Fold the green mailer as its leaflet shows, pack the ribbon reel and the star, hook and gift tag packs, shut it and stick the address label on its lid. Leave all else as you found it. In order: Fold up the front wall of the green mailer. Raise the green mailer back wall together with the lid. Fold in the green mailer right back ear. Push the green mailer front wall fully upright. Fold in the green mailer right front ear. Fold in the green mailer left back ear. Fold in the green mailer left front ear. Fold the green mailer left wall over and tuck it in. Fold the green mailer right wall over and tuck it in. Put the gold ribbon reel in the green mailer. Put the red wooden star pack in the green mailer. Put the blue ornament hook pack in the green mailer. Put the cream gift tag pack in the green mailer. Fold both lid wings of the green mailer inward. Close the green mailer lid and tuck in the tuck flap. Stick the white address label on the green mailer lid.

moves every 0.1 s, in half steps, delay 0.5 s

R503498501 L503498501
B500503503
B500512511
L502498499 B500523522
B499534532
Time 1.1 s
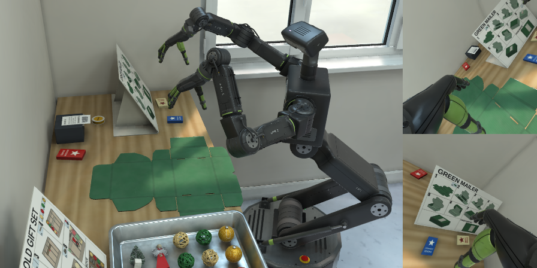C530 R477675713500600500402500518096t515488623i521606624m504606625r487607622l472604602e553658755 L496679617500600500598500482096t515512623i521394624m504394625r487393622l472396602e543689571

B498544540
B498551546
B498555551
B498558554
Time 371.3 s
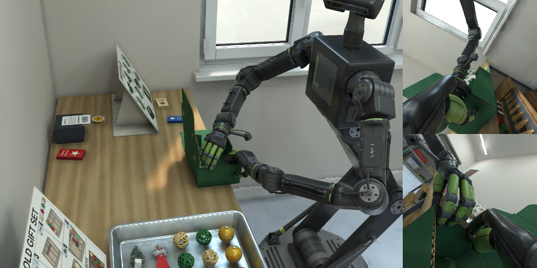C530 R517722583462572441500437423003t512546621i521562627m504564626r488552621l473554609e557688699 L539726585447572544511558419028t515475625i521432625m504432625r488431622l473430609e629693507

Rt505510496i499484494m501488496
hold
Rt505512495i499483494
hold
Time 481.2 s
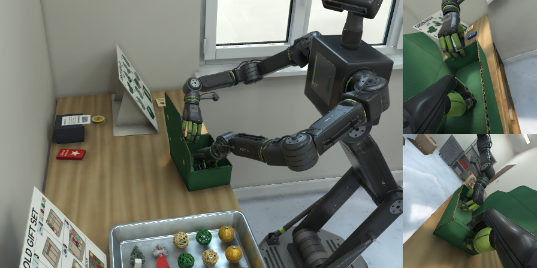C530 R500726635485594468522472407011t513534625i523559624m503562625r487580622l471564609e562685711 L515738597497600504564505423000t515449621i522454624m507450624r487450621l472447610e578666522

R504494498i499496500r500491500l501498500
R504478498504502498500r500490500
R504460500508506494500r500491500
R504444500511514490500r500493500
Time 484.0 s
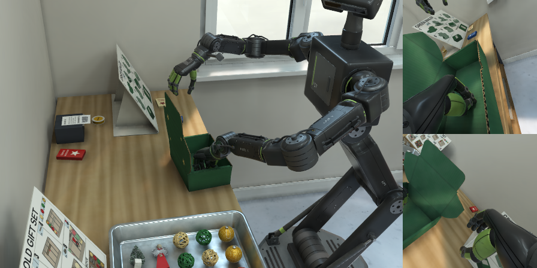C530 R488686662486598490415483449046t515516625i521577625m504577625r487578622l473580609e567664732 L515738597497600504564505423000t515449621i522454624m507450624r487450621l472447610e578666522

hold
hold
L505504497
L505508497
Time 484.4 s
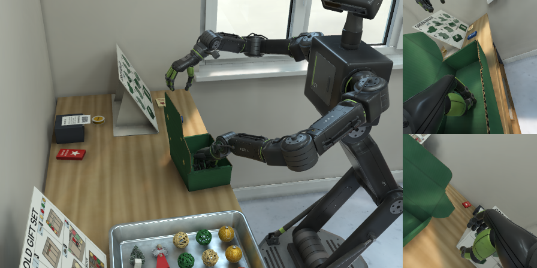C530 R486684665485598491410483460046t515516625i521577625m504577625r487578622l473580609e566662731 L515738597497600504564505423000t515449621i522454624m507450624r487450621l472447610e578666522

L506510495
L506514495
L506514490
L506514481i497518490
L505514470
L503514458
L502514454
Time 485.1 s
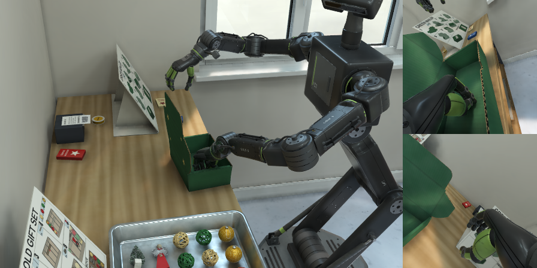C530 R486684665485598492410483460046t515516625i521577625m504577625r487578622l473580609e566662731 L515738597496600505564506423000t515449621i522454624m507450624r487450621l472447610e578666522

L502514450
L502514450
L502514450
L503514453
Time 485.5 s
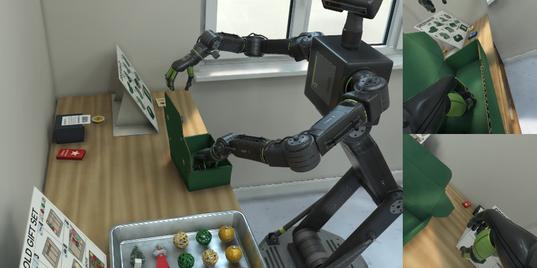C530 R486684665485598491410483460046t515516625i521577625m504577625r487578622l473580609e566662731 L515738594496600505563506423000t515449621i522453624m507450624r487450621l472447610e579666520

L504514455
L504514464
L504514473
L504514480
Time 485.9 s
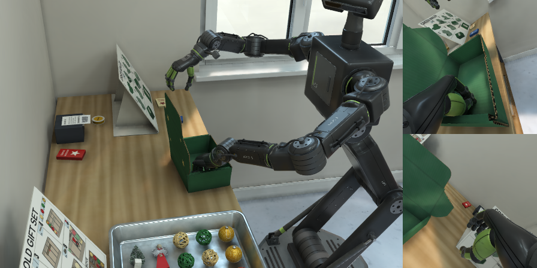C530 R486684665485598492410483460046t515516625i521577625m504577625r487578622l473580609e565662731 L514738586496600505563506423000t515449621i522454624m507450624r487450621l472447610e582665516

hold
hold
hold
L508514489
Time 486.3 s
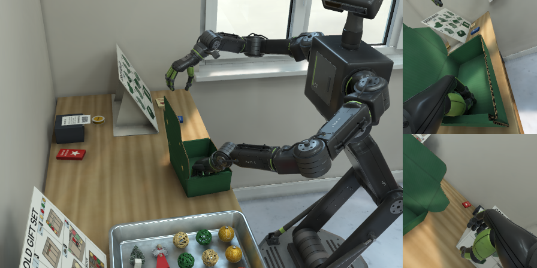C530 R486684665485598492410483460046t515516625i521577625m504577625r487578622l473580609e565662731 L514738580496600505563506423000t515449621i522454624m507450624r487450621l472447610e585665514

L508514485
L511514477e506498495
L512514470
L513514464
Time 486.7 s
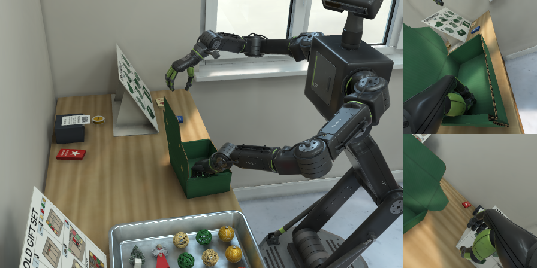C530 R486684665485598492410483460046t515516625i521577625m504577625r487578622l473580609e565662731 L514738578496600505564506423000t515449621i522454624m507450624r487450621l472447610e585665513

L514514466
L512514471
L511512477
L508508485
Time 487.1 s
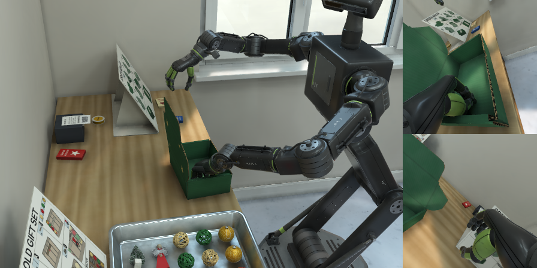C530 R486683665485598491410483460046t515516625i521577625m504577625r487578622l473580609e566662731 L514738576496600504563506423000t515449621i522454624m507450624r487450621l472447610e586665512

L504502496
L502488508
L497472517
L496450522
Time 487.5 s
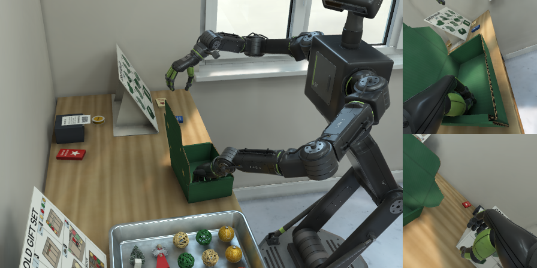C530 R486684665485598492410483460046t515516625i521577625m504577625r487578622l473580609e566662731 L515738572496600505564506423000t515449621i522454624m507450624r487450621l472447610e589665510

L497434526
L496420527e485458501
L495410530
L497410538
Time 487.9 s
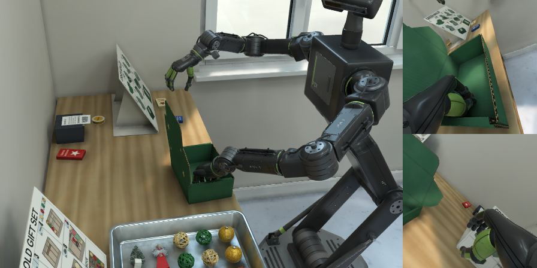C530 R485684665485598492410483460046t515516625i521577625m504577625r487578622l473580609e566662731 L515737571497600504564505423000t515449621i522454624m507450624r487450621l472447610e589664509

L501418542
L503450528
hold
L502498499
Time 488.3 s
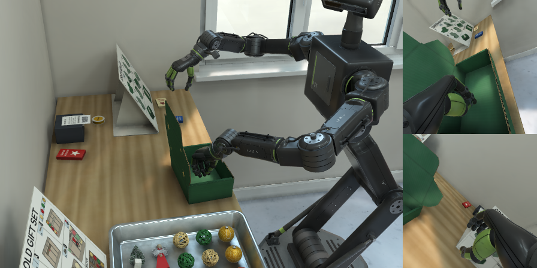C530 R486684665485598492410483460046t515516625i521577625m504577625r487578622l473580609e566662731 L514722577497600504564505423000t515449621i522454624m507450624r487450621l472447610e586657509

hold
hold
R506500495
R514506488500494500500
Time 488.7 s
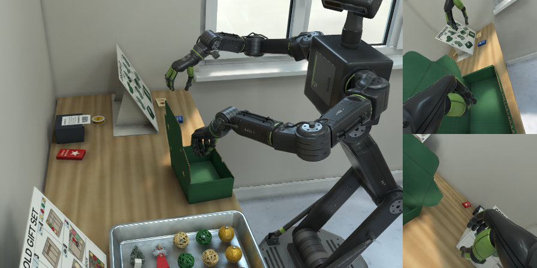C530 R486684665485598492410483460046t515516625i521577625m504577625r487578622l473580609e566662731 L513709584497600504564505423000t515449621i522454624m507450624r487450621l472447610e583650511

R524516477498484501500e506520499
R537524466496476502500
R550530457495470503500e516534501
R561530452493466504500e522538500 Le496494502
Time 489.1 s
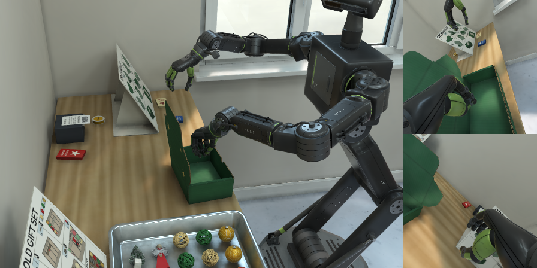C530 R485684665485598492410483460046t515516625i521577625m504577625r487578622l473580609e566662732 L513709584497600504564505423000t515449621i522454624m507450624r487450621l472447610e583650511

R571532446491464504500e527542500
R578528445487462506500e531540504
R585526446487460509500e537542506
R587518450483462511500e543542505
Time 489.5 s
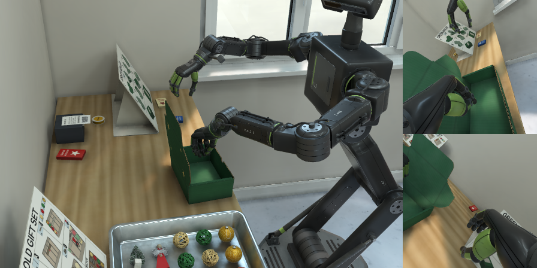C530 R490687660485598489415482451046t515516625i521577625m504577625r487578622l473580609e567665732 L513709584497600504564505423000t515449621i522454624m507450624r487450621l472447610e583650511

R588510456481466512500e546538506
R586504461481470512500e548534507
R580498468482474513500e547528508
R573492472482478513500e546522506
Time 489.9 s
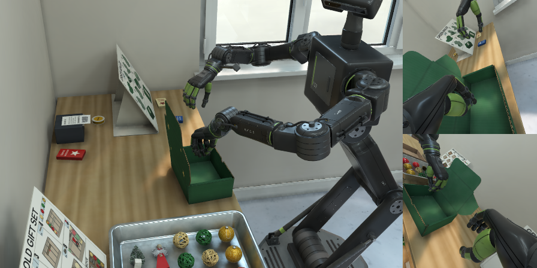C530 R507695647486596477435473429046t515516625i521577625m504577625r487578622l473580609e574673733 L513709584497600504564505423000t515449621i522454624m507450624r487450621l472447610e583650511

R563490479484484513500e541518506
R553488485487488509500e536514504
R542490490490490507500
R529492492492492506500
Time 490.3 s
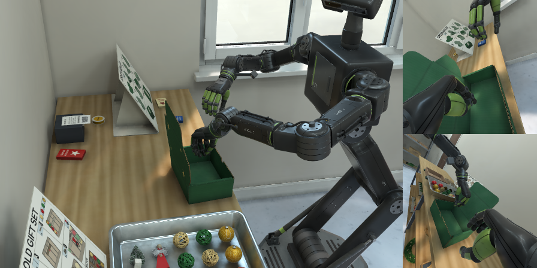C530 R525697637485591460457458420046t515516625i521577625m504577625r487578622l473580609e584681735 L513709584497600504564505423000t515449621i522454624m507450624r487450621l472447610e583650511

R518496495e512508501
R508496498498498501500
hold
hold
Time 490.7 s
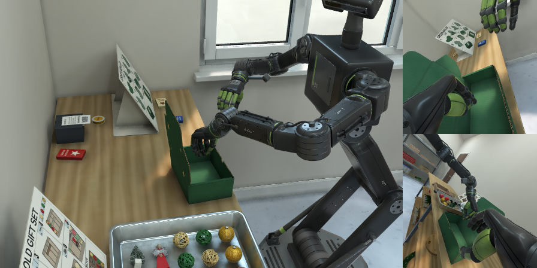C530 R538695633482584449470446422046t515516625i521577625m504577625r487578622l473580609e593685736 L513709584497600504564505423000t515449621i522454624m507450624r487450621l472447610e583650511

hold
L500486504498508501500r500499501l500499500
L498472510496516502500t504484491i498507496m498503499r499491502l498491502
L494460514493522504500t501519504i500481503m499481503r499478503l497475502
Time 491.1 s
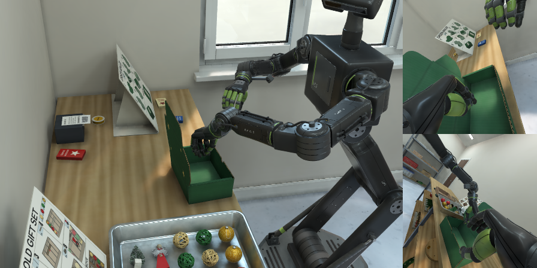C530 R541694632482582446474443422046t515516625i521577625m504577625r487578622l473580609e596686737 L513709584497600504564505423000t515449621i522454624m507450624r487450621l472447610e583650511

L491454518492528506500t501544505i500457502m499465503r499461500l499465499
L492452520492532506500t500552505i500460503m499462502r500469499l502469496
L495458521493534504500t501543502i499471500r502481498l503484496
L495462521494532505500i499487498m499486498r501491498l502492497
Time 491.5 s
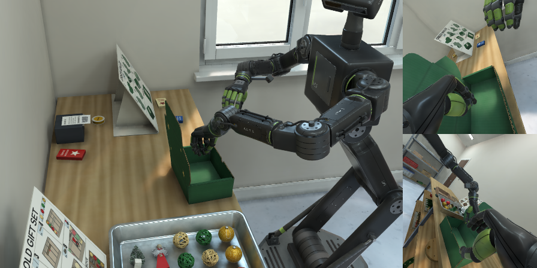C530 R541694632482582446474443422046t515516625i521577625m504577625r487578622l473580609e596686737 L513707585497600503560504420000t515449621i522454624m507450624r487449622l472447610e582649512

R504498498 L495464521496532509500r501495499l501496498
L496468518498532510500l501498499e482490522
L496472518498532510500
L496474518498532510500l501501501
